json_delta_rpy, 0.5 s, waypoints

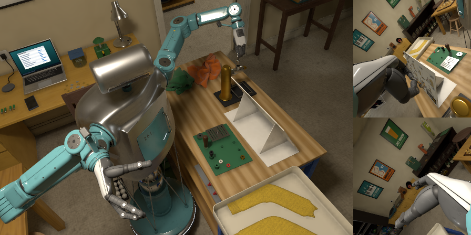R 408 -357 641, 93 37 0, 35 -89 -29, 96, tips 15 -12 123, 21 106 124, 4 106 125. L 279 583 357, 6 -4 -100, -67 74 -7, 0, tips 18 -35 106, 19 -52 108, 7 -45 63. Base. Camera 695 -556 1223, -42 54 -73, 85 51 -11

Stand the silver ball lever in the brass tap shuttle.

{"right": {"position": {"x": -0.5, "y": -0.2, "z": -0.4}, "rotation": {"roll": 0.0, "pitch": 0.0, "yaw": -0.1}}, "left": {"position": {"x": -28.8, "y": 87.6, "z": -50.0}, "rotation": {"roll": -0.9, "pitch": 1.9, "yaw": 0.4}, "thumb": {"thumb_x": 0.7, "thumb_y": -4.2, "thumb_z": -2.0}, "index": {"index_x": 1.3, "index_y": 4.3, "index_z": -2.7}, "middle": {"middle_x": 0.0, "middle_y": 0.0, "middle_z": 0.4}}, "base": {"forward": -0.1, "left": -0.1, "turn_left": 0.0}}
